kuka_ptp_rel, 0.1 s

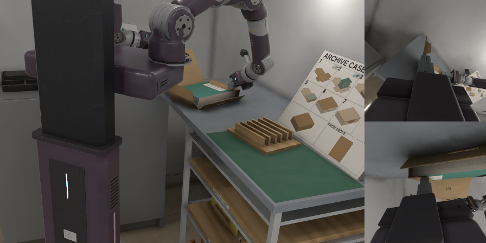R joints 28 56 27 77 85 51 19, 540 -251 62, 50 62 -61, -81 57 -9, 0. L joints 4 47 23 103 -46 -69 45, 572 79 173, 74 -61 -27, -36 -70 62, 1. Torso joints 794. Base. Camera -1028 -681 552, 86 35 -38, 40 -92 5

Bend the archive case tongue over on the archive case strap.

R: GRIP(0.4)
L: PTP_REL {A1 -0.96, A2 -1.19, A3 0.62, A4 0.87, A5 1.96, A6 0.26, A7 -3.67}
L: GRIP(0.0)
